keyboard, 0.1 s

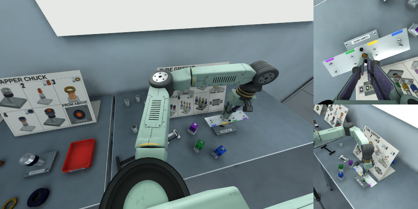R 378 450 338, 0 100 0, -99 0 15, 6. Base. Head -12 48. Camera 545, 0 74 67, 100 0 0

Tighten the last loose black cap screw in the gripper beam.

> z5
